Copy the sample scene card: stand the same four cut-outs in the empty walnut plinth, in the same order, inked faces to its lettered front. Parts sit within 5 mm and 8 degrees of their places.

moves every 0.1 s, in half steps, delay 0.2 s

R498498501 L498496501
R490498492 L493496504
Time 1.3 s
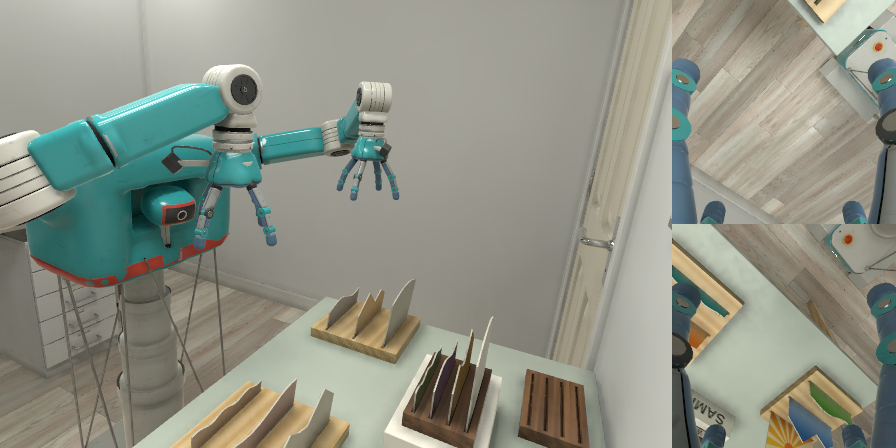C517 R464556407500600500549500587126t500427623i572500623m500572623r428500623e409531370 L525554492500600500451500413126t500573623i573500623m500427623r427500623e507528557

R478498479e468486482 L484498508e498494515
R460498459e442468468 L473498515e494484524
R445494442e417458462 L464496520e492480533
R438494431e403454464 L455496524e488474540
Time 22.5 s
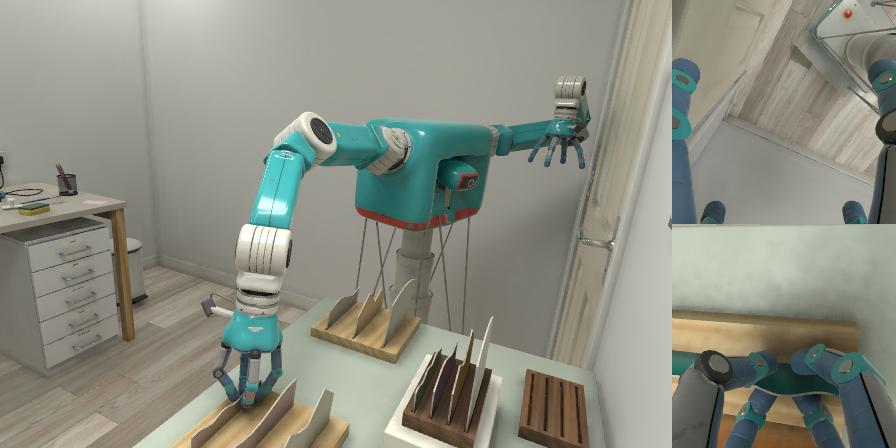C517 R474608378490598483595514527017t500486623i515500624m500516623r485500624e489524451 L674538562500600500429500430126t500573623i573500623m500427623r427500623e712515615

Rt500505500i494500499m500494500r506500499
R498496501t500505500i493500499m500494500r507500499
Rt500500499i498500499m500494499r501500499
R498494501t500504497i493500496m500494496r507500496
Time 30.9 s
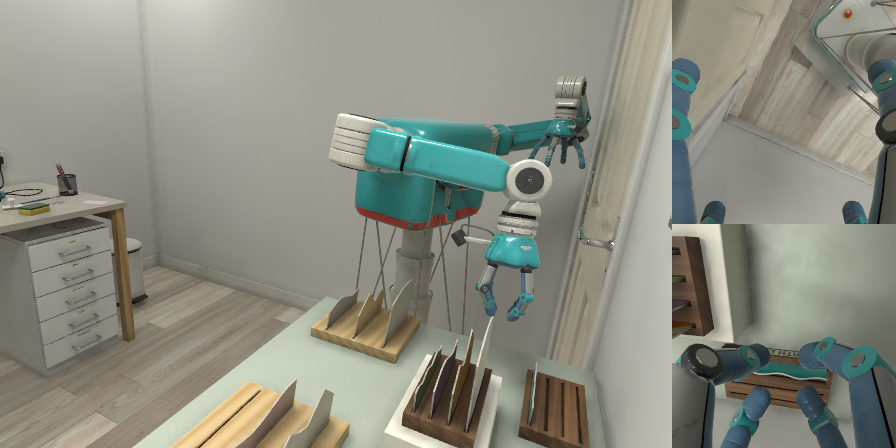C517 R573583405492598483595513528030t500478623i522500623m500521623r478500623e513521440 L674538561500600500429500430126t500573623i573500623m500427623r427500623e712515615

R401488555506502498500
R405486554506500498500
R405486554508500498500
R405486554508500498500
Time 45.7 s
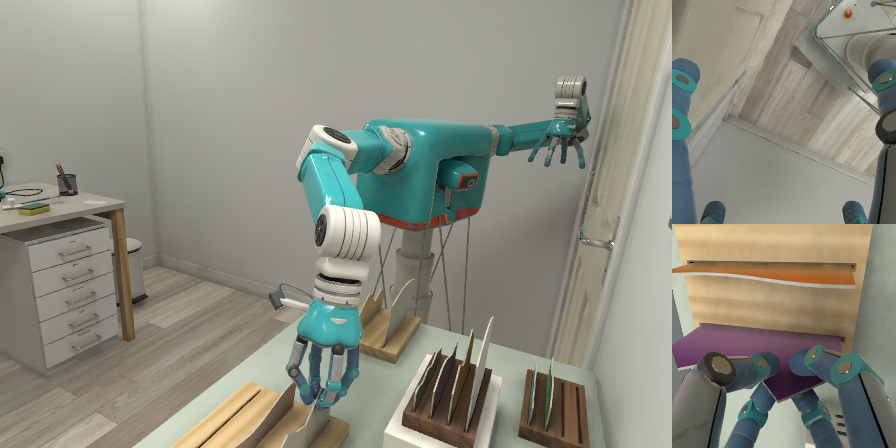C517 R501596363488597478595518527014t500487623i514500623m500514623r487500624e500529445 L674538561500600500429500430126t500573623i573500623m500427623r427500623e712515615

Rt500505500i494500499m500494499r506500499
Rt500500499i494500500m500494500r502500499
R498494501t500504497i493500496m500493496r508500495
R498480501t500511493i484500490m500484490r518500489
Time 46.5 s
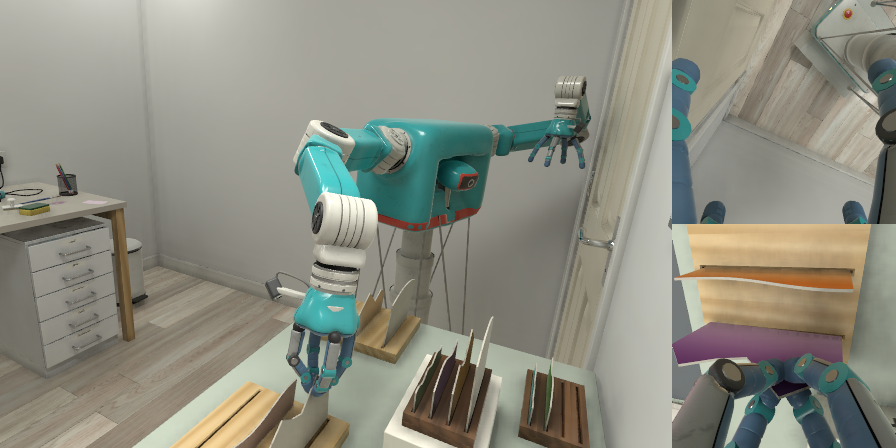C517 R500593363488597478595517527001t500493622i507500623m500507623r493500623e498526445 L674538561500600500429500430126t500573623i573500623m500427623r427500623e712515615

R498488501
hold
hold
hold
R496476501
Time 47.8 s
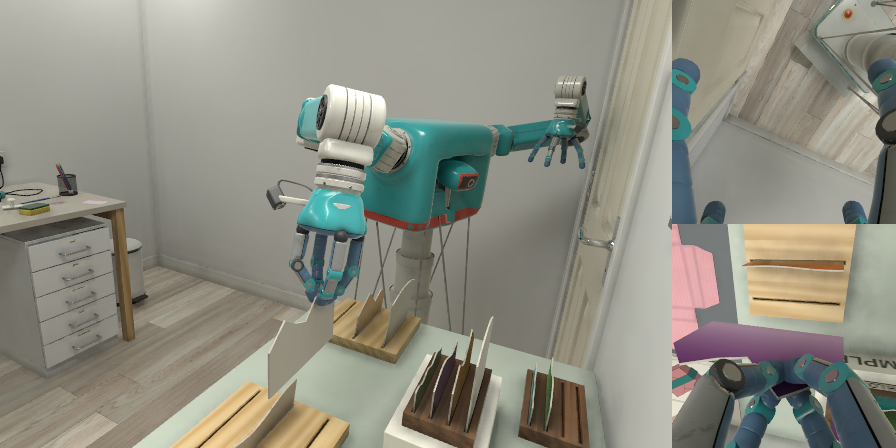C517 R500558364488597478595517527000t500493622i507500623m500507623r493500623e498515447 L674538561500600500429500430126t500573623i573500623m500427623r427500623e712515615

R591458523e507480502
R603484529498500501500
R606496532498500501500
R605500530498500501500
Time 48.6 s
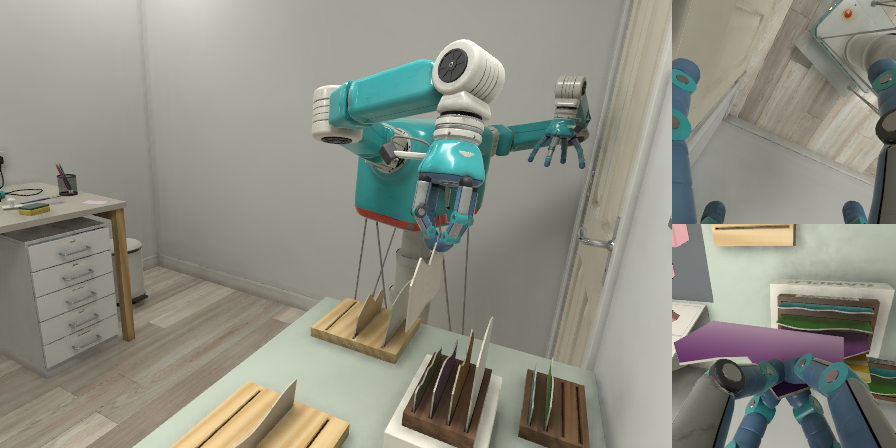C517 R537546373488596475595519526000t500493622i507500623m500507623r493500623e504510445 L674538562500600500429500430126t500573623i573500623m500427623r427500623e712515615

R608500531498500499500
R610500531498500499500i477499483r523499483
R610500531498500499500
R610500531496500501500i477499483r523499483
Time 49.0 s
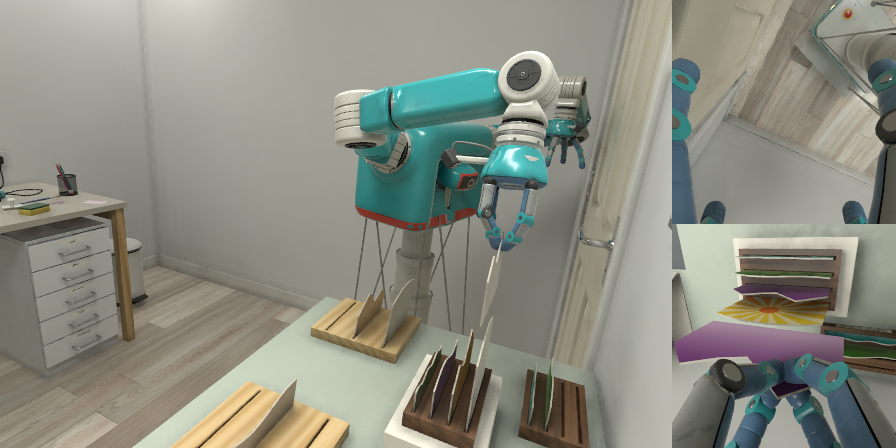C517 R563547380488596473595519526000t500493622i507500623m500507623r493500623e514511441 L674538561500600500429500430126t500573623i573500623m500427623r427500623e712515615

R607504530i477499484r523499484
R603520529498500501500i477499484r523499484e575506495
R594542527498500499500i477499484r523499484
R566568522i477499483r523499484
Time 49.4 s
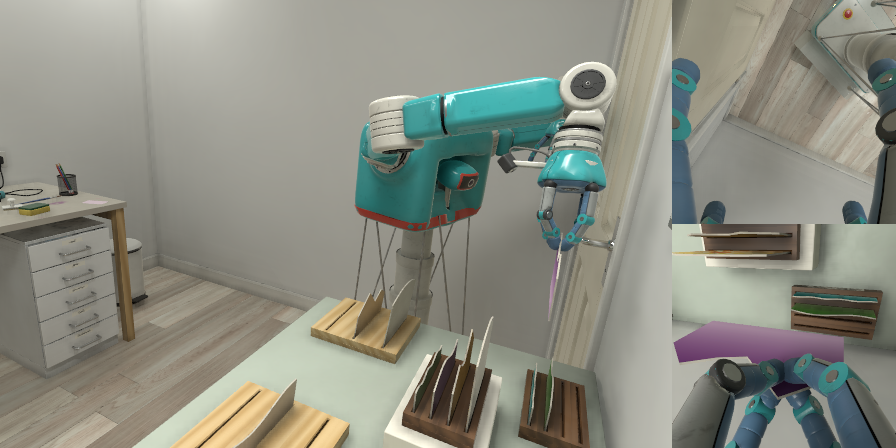C517 R586548386487595472594520526000t500493622i507500623m500507623r494500623e530513438 L674538562500600500429500430126t500573623i573500623m500427623r427500623e712515615

R537590515i477499483r523499484
R516600506i477499483m499478484r523499484
R505602503i477499483m499478484r523499484
R500600500498498501500i477498483m499478484r523498484
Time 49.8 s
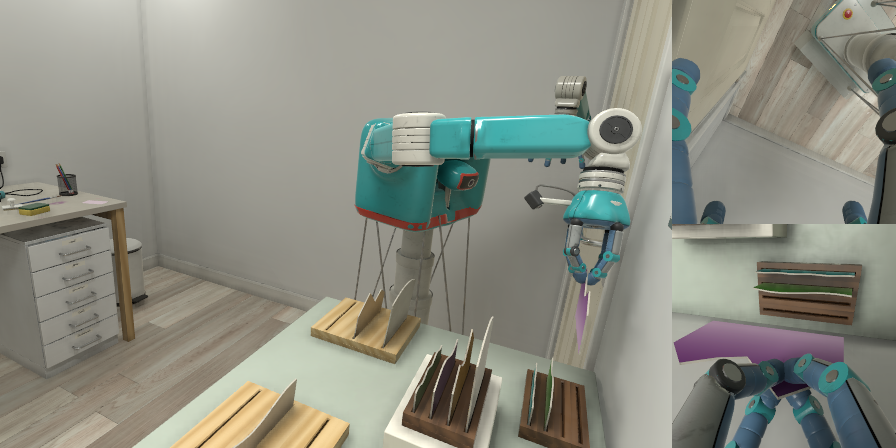C517 R599562390487595471595520525000t500493622i507500623m500507623r494500623e540518437 L674538562500600500429500430126t500573623i573500623m500427623r427500623e712515615

R498594501i477498483m499478484r523498484
R496572501i477498483m499478484r523498484
R496546501i477498483m499478484r523498484
R498520501i477498483m499478484r523498484
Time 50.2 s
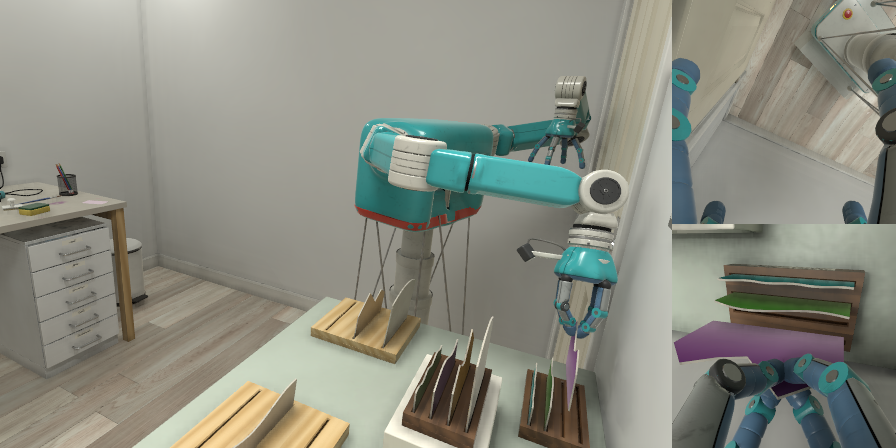C517 R600584390487595470594521526000t500493622i507500623m500507623r494500623e541528436 L674538561500600500429500430126t500573623i573500623m500427623r427500623e712515615

R499504502i477498483m499478484r523498484
Ri477498483m499478484r523498484
Ri477498483m499478484r523498484
R498496501i477498483m499478484r523498484
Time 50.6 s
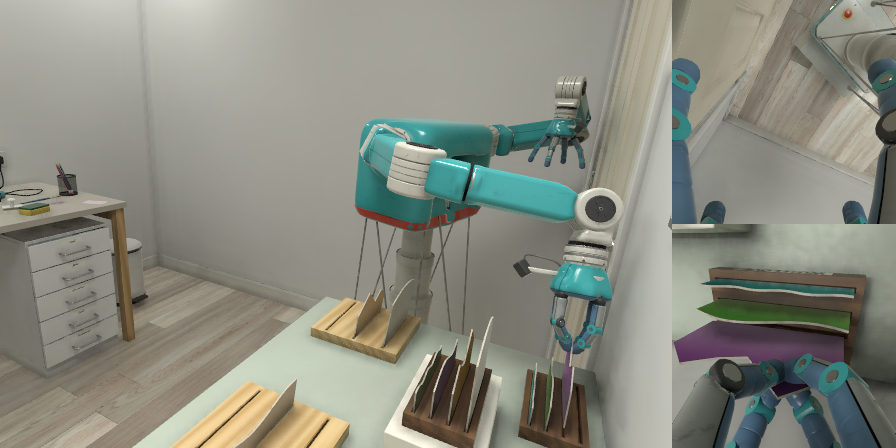C517 R599591390487595470594521526000t500493622i507500623m500507623r494500623e541532436 L674538561500600500429500430126t500573623i573500623m500427623r427500623e712515615

R499502498i477498483m499478484r523498484
R499508498498502499500i477498483m499478484r523498484
R500510500i477498483m499478484r523498484
R500510500i477498483m499478484r523498484
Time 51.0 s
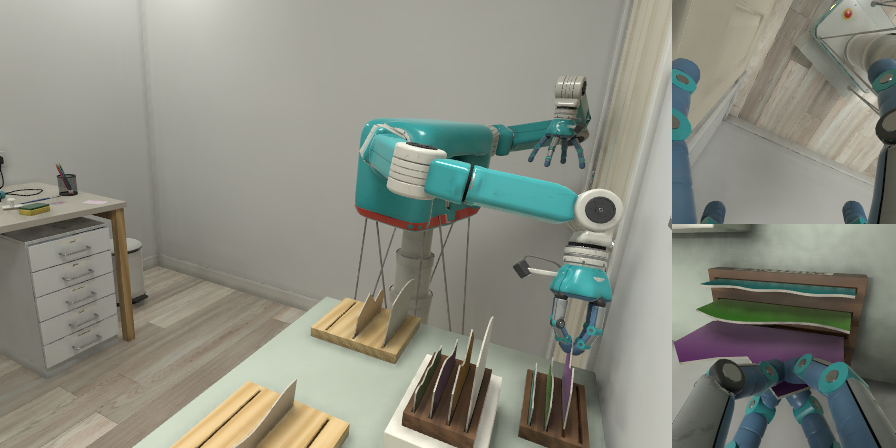C517 R599592390488595470594521526000t500493622i507500623m500507623r494500623e541532436 L674538561500600500429500430126t500573623i573500623m500427623r427500623e712515615

R501508502i477498483m499478484r523498484
R501506504502500499500i477498483m499478484r523498484
R501506502505500497500i477498483m499478484r523498484
R498506499507500496500i477498483m499478484r523498484
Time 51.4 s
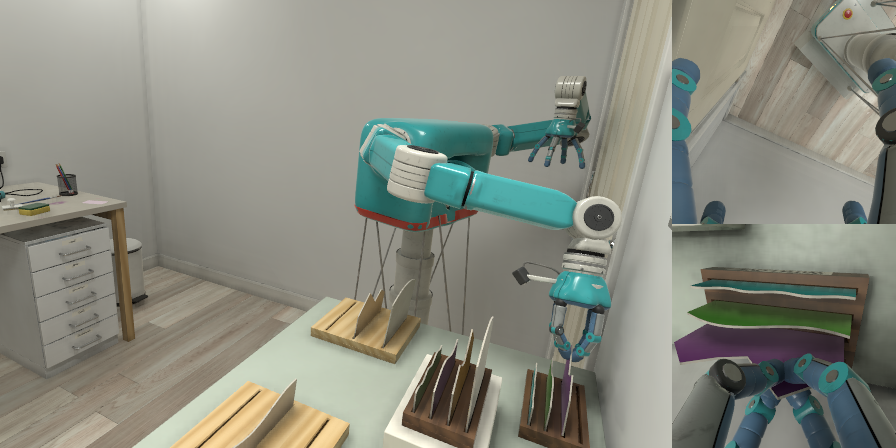C517 R600594390488594469595521525000t500493622i507500623m500507623r494500623e541533436 L674538561500600500429500430126t500573623i573500623m500427623r427500623e712515615

R497506497505500497500i477498483m499478484r523498484
R497502497503500497500i477498483m499478484r523498484
R498500499i477498483m499478484r523498484
Ri477498483m499478484r523498484
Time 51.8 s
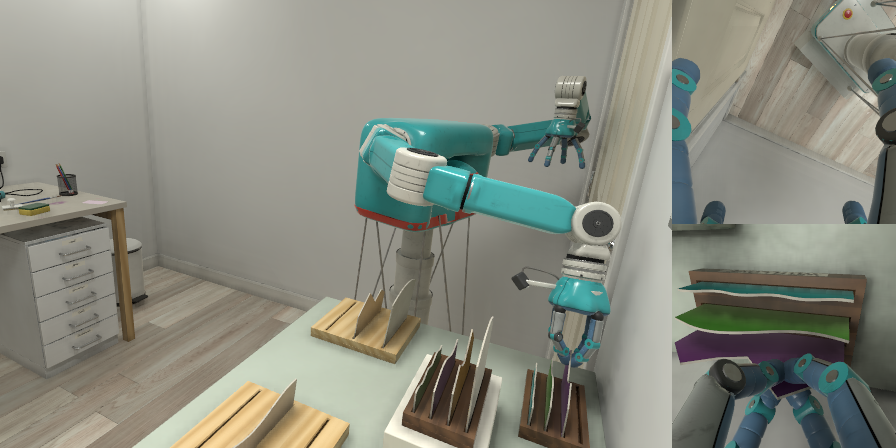C517 R600597389490596473595517526000t500493622i507500623m500507623r493500623e541534437 L674538561500600500429500430126t500573623i573500623m500427623r427500623e712515615

Ri477498483m499478484r523498484
Ri477498483m499478484r523498484
Rt500511494i482498488m499483489r518498489
Rt500504498i493499497m500494497r506499497
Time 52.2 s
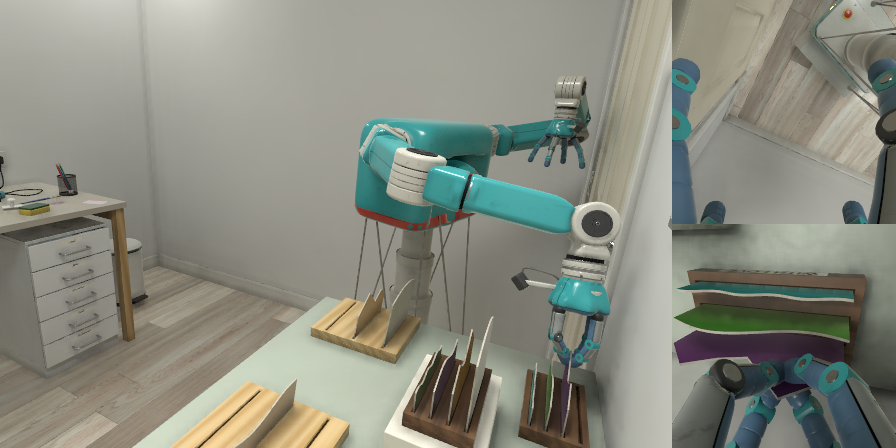C517 R599597389490596474595517526000t500493622i507500623m500507623r493500623e541535437 L674538562500600500429500430126t500573623i573500623m500427623r427500623e712515615

R498502499t500499500i501500500m500501500r499500500
Rt500498500i502500500m500502500r498500500
Rt500497499i503500499m500503499r497500499
R498500501t500496499i504500499m500504499r497500499
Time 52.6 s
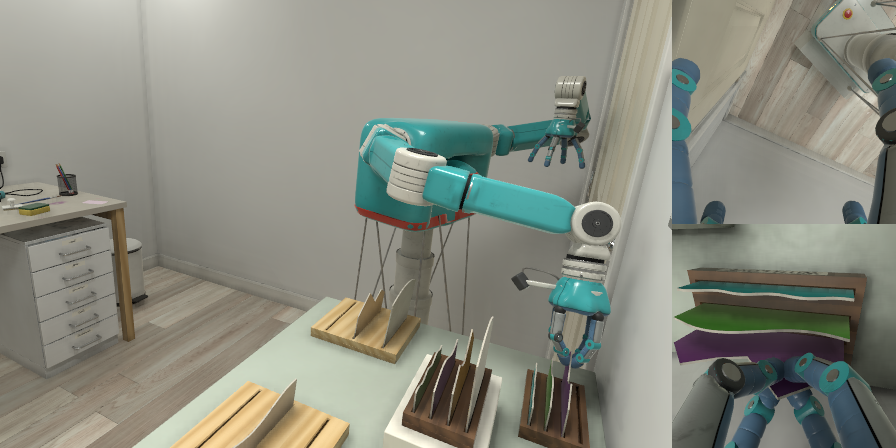C517 R600597389490596474595517526004t500492623i508500623m500508623r492500624e541535437 L674538562500600500429500430126t500573623i573500623m500427623r427500623e712515615

R501492502t500487500i513500500m500513500r487500499
R501474502t500488501i514500500r486500500
R499454502t500493501i509500501m500508501r491500501
R492430508i503500501
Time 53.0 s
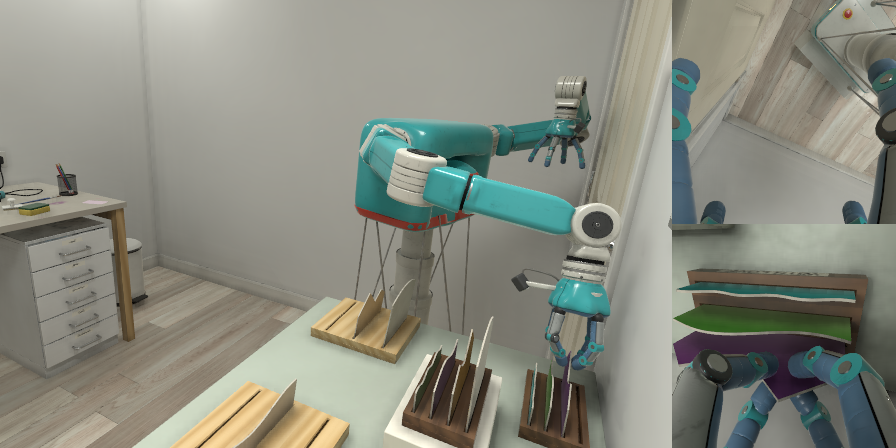C517 R600596389490596474595517526020t500483622i516500623m500516622r485500622e541535437 L674538561500600500429500430126t500573623i573500623m500427623r427500623e712515615

R481414515502500499500
R453426533504500499500i499500500
R429452552508500498500
R413472562508500498500e402466512
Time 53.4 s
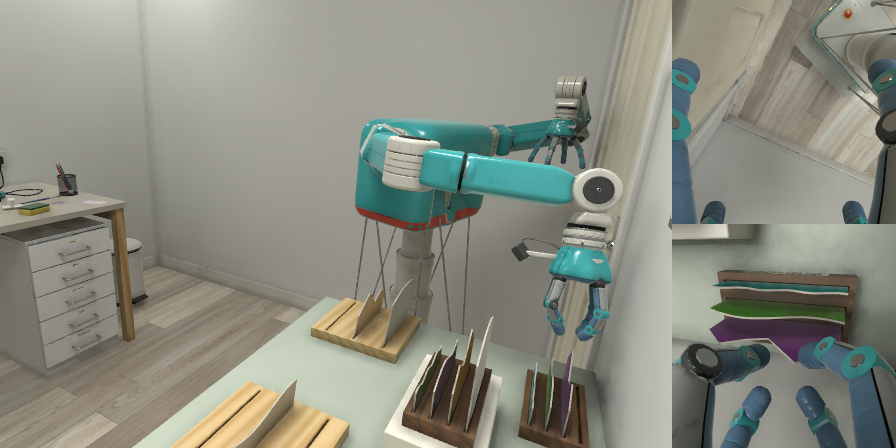C517 R598584391490596474595516526029t500478623i522500623m500521623r478500623e538528436 L674538561500600500429500430126t500573623i573500623m500427623r427500623e712515615

R412480565508500498500
R412482567510500497500
R413484569510500497500
R411486569510500499500
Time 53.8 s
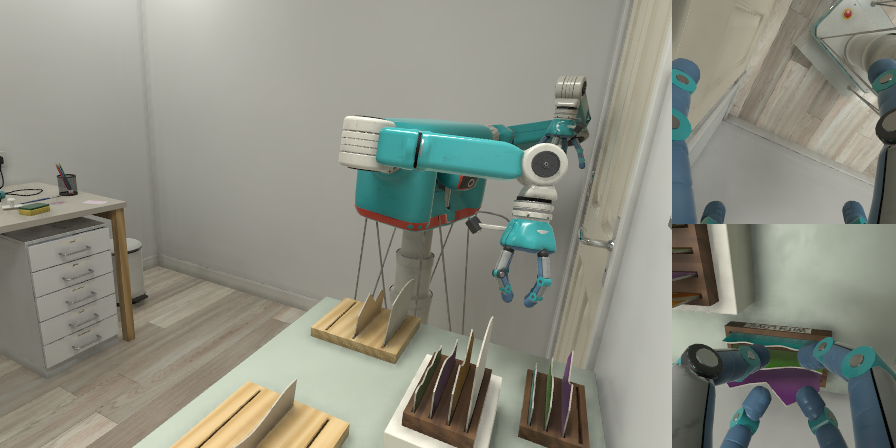C517 R582577403492597478595514527029t500478623i521500623m500521623r478500623e517521439 L674538561500600500429500430126t500573623i573500623m500427623r427500623e712515615

R409486570508500500500
R408484568508500498500
R407482564510500497500
R413484560508500498500
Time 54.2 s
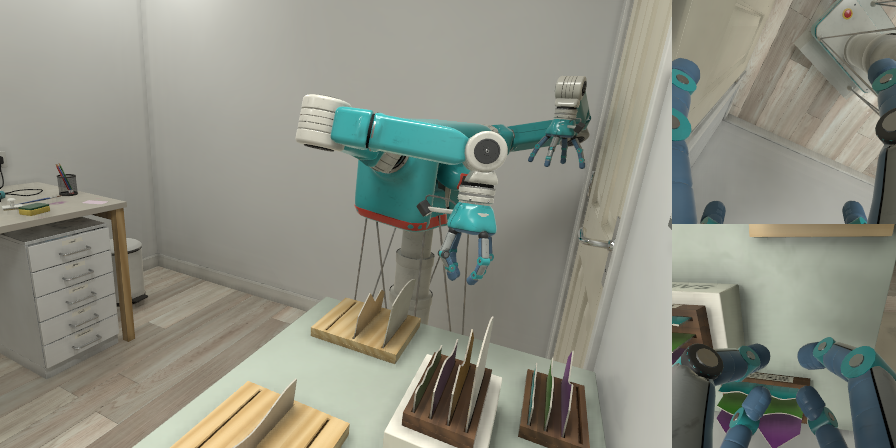C517 R563574417493598484595511528029t500478623i521500623m500521623r478500623e498514448 L674538561500600500429500430126t500573623i573500623m500427623r427500623e712515615

R424488557506500498500
R445498543506500498500
R465506526506500500500
R482504511
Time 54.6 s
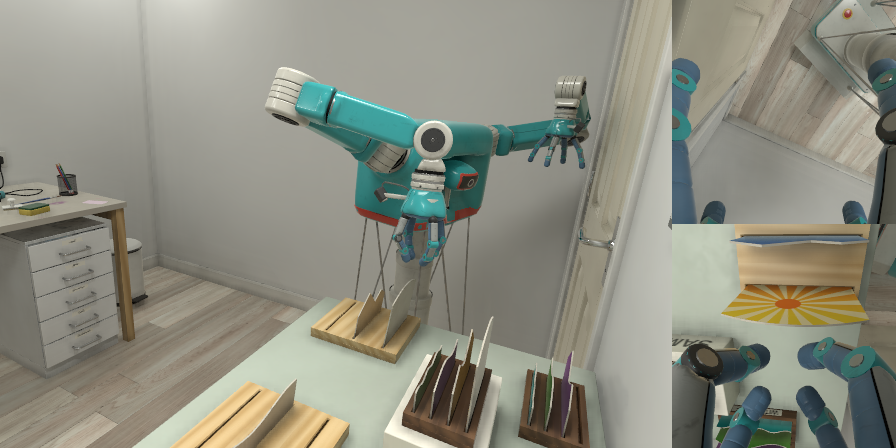C517 R543572432495599489596508528029t500478623i521500623m500521623r478500623e482503464 L674538562500600500429500430126t500573623i573500623m500427623r427500623e712515615

hold
hold
hold
hold
hold
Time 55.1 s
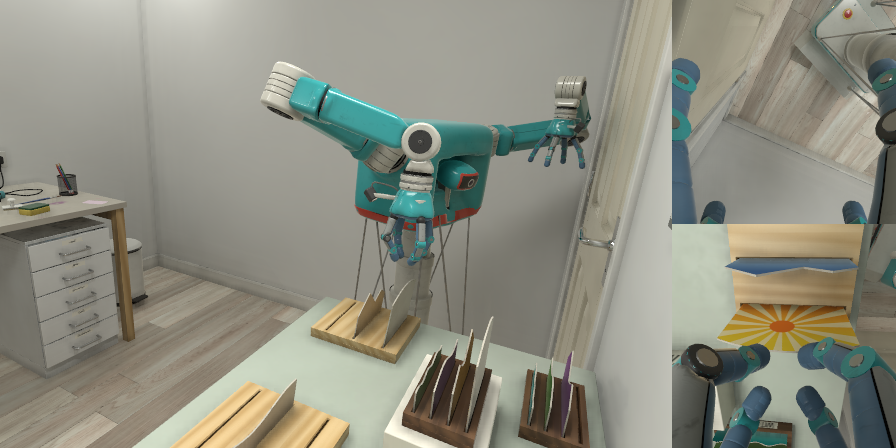C517 R540573434495600491596507529029t500478623i521500623m500521623r478500623e479500469 L674538562500600500429500430126t500573623i573500623m500427623r427500623e712515615

R500498500
hold
R500498500
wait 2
R506514498
R509532496
R506550492
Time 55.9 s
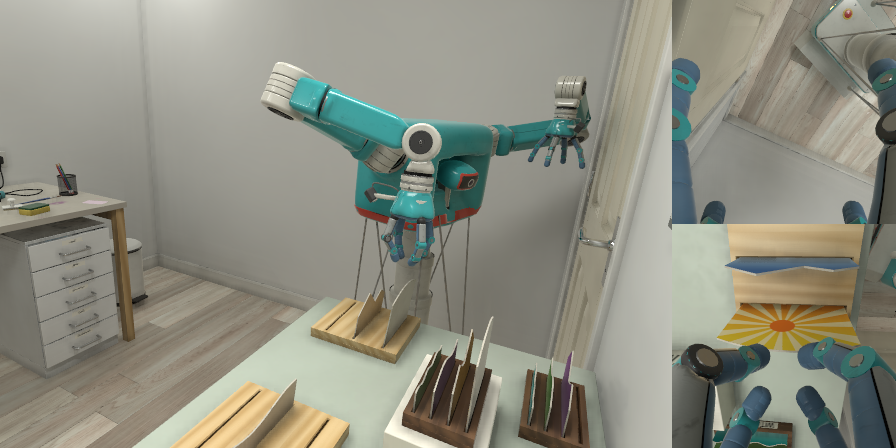C517 R540573434495600491596507529029t500478623i521500623m500521623r478500623e479500468 L674538562500600500429500430126t500573623i573500623m500427623r427500623e712515615

R504558493
R497552497
R493536498t500504500i495500500m500496500r505500500
R494518500t500505500m500495500r506500500
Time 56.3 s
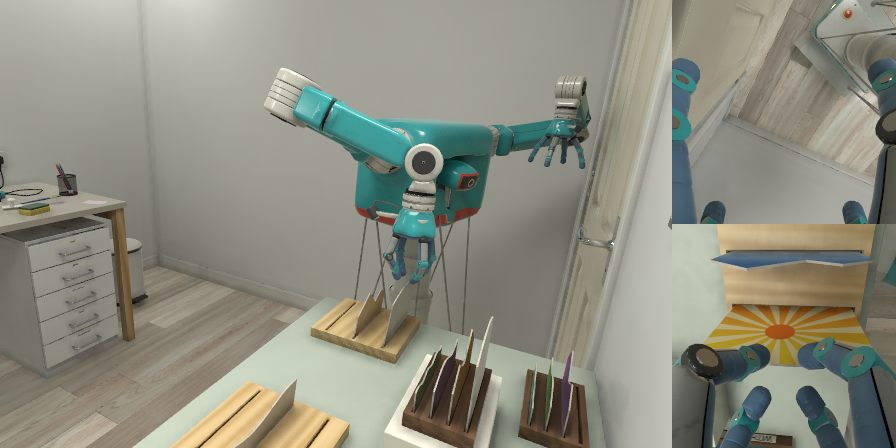C517 R542583433495600492596507529029t500478623i521500623m500521623r478500623e482504463 L674538562500600500429500430126t500573623i573500623m500427623r427500623e712515615

R496504501t500505500i495500500m500495500r506500500
R495496503t500505500i494500500m500495500r506500500
R491496504t500505500i494500500m500495500r506500500
R489496505t500505500i494500500m500494500r506500500
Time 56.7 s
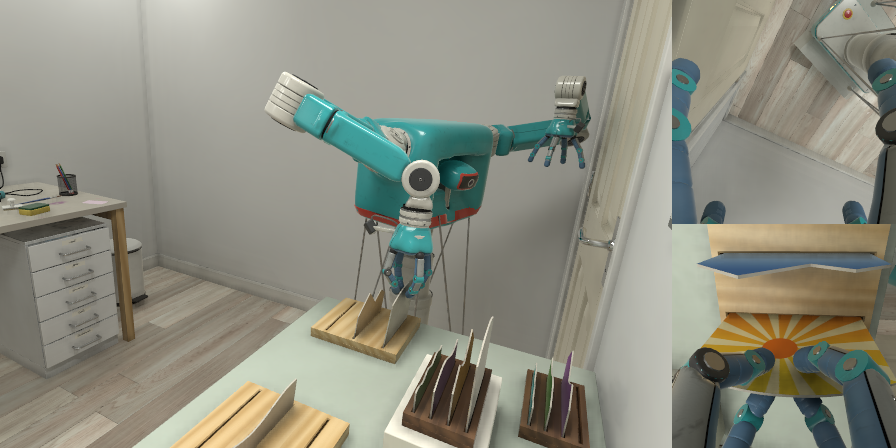C517 R541589432495600492596507528021t500483623i517500623m500517623r483500624e483505462 L674538562500600500429500430126t500573623i573500623m500427623r427500623e712515615

R489494505t500505500i494500499m500494499r507500499
R493494504t500505500i494500499m500494499r507500499
R497494503t500505500i494500500m500494500r506500500
Rt500501499i498500499m500499499r502500498
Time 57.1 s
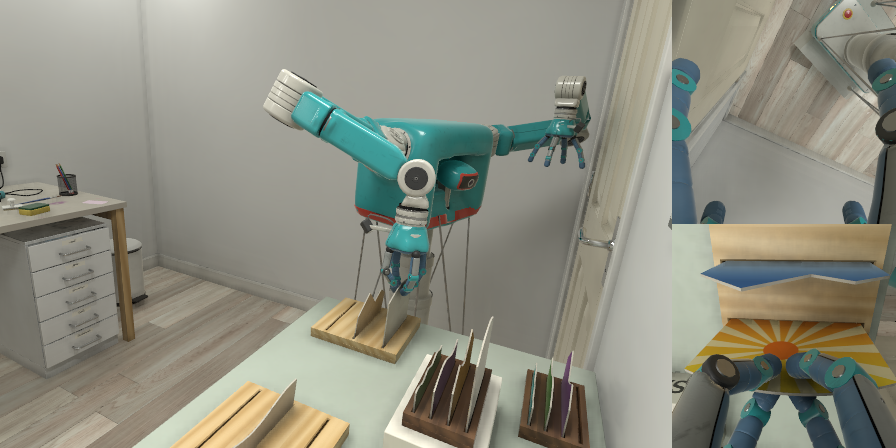C517 R539589433495600491596507529009t500489623i511500624m500511623r490500624e482504464 L674538562500600500429500430126t500573623i573500623m500427623r427500623e712515615

R499494502t500507496i489500494m500490494r512500493
R499480502t500513491i481500486m500482487r520500486
R500462500t500516489i476500482m500477484r525500482
R500454500t500515490i478500484m500479485r523500483
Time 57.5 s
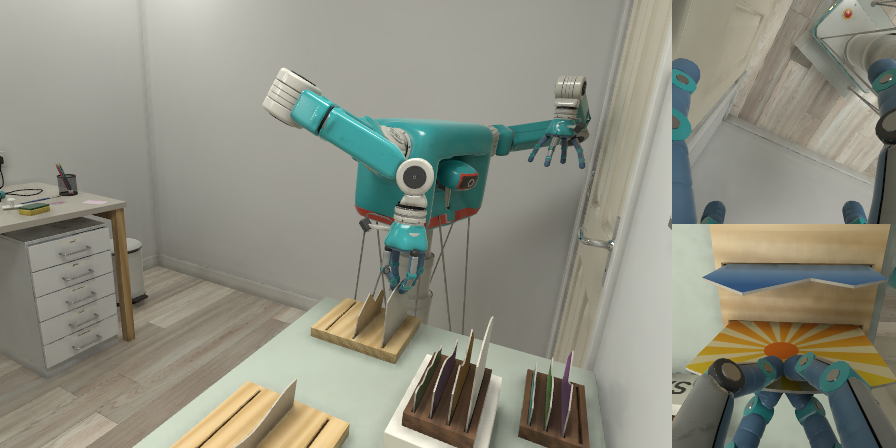C517 R538588433495600492596507529004t500491623i508500624m500509623r492500624e481503464 L674538562500600500429500430126t500573623i573500623m500427623r427500623e712515615

R498458501
R498474501
hold
R500496500
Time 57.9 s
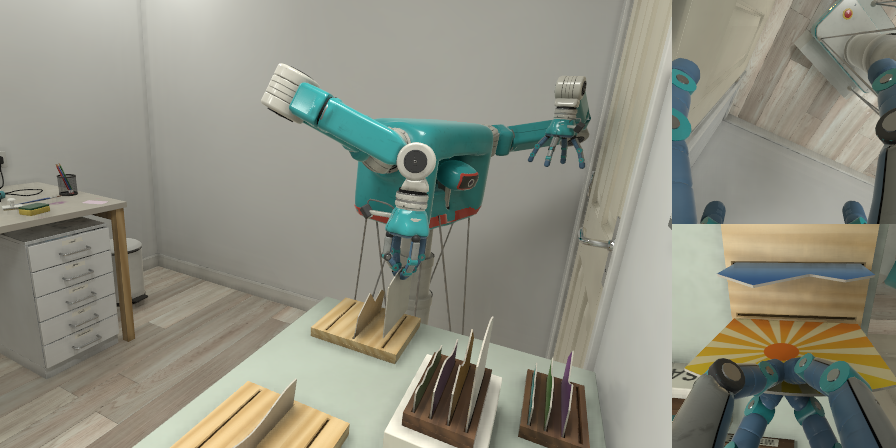C517 R538581433495600491596507529001t500493622i507500622m500507622r493500623e480501467 L674538562500600500429500430126t500573623i573500623m500427623r427500623e712515615

hold
R502494499
R511484495499500498500
R524474488
R546470471499500498500
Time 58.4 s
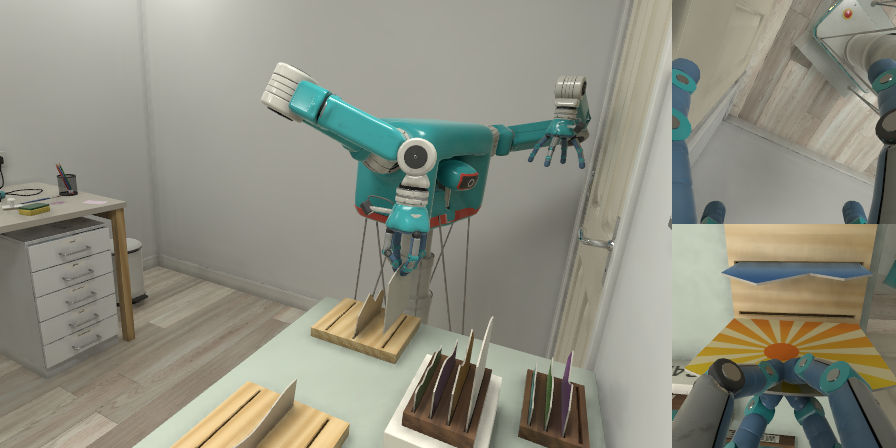C517 R538579433495600491596507529001t500493622i507500622m500507622r493500623e480501467 L674538562500600500429500430126t500573623i573500623m500427623r427500623e712515615

R567470457501500498500
R580474452501500498500
R586476450501500498500e565542433
R586476450499500496500e573534439
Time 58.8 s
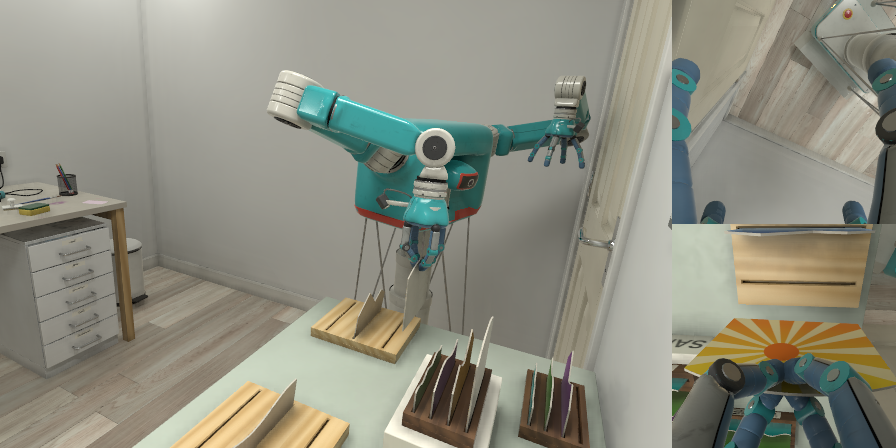C517 R546575429496600491596506529001t500493622i507500622m500507622r493500622e485506460 L674538562500600500429500430126t500573623i573500623m500427623r427500623e712515615

R586474448499500496500e575530447
R584478449e579524454
R586478450499500496500e586522459
R588476448499500496500
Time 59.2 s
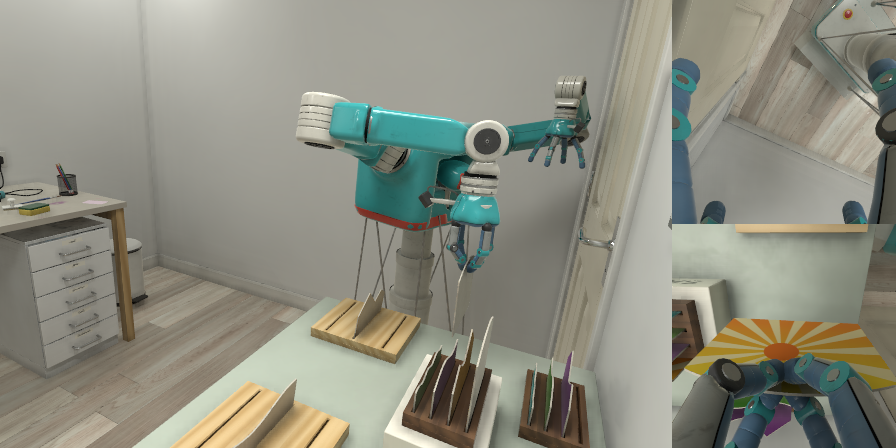C517 R566569416499600492596503529001t500493622i507500622m500507622r493500622e500514447 L674538562500600500429500430126t500573623i573500623m500427623r427500623e712515615

R585476444499500496500
R577476438
R566476431499500496500
R549476419500500494500
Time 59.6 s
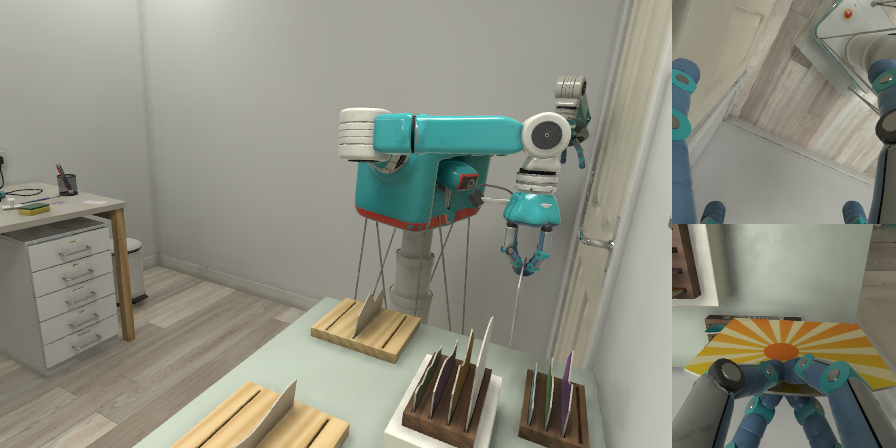C517 R585565405501600493596501529001t500493622i507500622m500507622r493500622e519518439 L674538561500600500429500430126t500573623i573500623m500427623r427500623e712515615

R530484411
R516520421499498496500
R509560440
R501584465
